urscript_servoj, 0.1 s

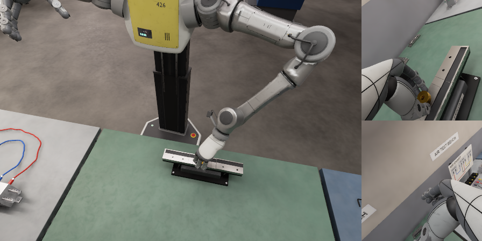R joints 103 68 -53 120 -109 92 -31, 560 -100 1511, 58 62 -53, 65 -74 -17, 104, tips 9 -10 133, 25 112 135, 7 113 135, -11 113 131. L joints 64 81 -116 117 -8 -21 96, 510 329 963, 0 1 -100, -88 47 0, 21, tips 15 -31 134, 25 -68 135, 6 -69 135, -12 -64 132. Torso joints 890. Camera 911 333 1727, -60 -16 -79, -27 96 2
servoj([1.8038, 1.1945, -0.9190, 2.1027, -1.9025, 1.5975, -0.5450]) # right
rq_move(0) # right
set_thumb([0.009, -0.010, 0.133]) # right
set_index([0.025, 0.112, 0.135]) # right
set_middle([0.007, 0.113, 0.135]) # right
set_ring([-0.011, 0.113, 0.131]) # right
servoj([1.1191, 1.4206, -2.0167, 2.0422, -0.1438, -0.3647, 1.6777]) # left
rq_move(203) # left
set_thumb([0.015, -0.031, 0.134]) # left
set_index([0.025, -0.068, 0.135]) # left
set_middle([0.006, -0.069, 0.135]) # left
set_ring([-0.012, -0.064, 0.132]) # left
set_torso([0.890])

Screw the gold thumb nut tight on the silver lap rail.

servoj([1.1529, 1.4011, -2.0136, 1.8409, -0.2569, 0.1409, 1.4177]) # left
rq_move(240) # left
set_thumb([0.016, -0.052, 0.127]) # left
set_index([0.024, -0.057, 0.132]) # left
set_middle([0.006, -0.062, 0.133]) # left
